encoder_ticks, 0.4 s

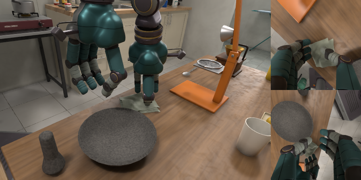R joints 6 54 21 83 -44 57 -108, 772 -96 129, -2 2 -100, -81 59 3, 31, tips 0 -31 232, 37 29 235, 0 29 235, -37 29 235. L joints -15 85 -7 32 -28 67 115, 938 17 38, 10 20 -97, 1 -98 -20, 40, tips 0 35 231, 37 -33 234, 0 -33 235, -37 -33 235. Torso joints 80. Camera 863 -561 399, 4 86 -52, 100 -1 7
2120,2666,2290,2990,1546,2701,817,31,0,-31,232,37,29,235,0,29,235,-37,29,235,1878,3019,1970,2417,1734,2808,3358,40,0,35,231,37,-33,234,0,-33,235,-37,-33,235,80

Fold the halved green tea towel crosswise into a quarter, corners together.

2119,2666,2290,2989,1546,2702,818,32,0,-31,232,37,29,235,0,29,235,-37,29,235,1882,3017,1976,2422,1739,2802,3354,32,0,32,232,37,-29,234,0,-28,235,-37,-28,235,79
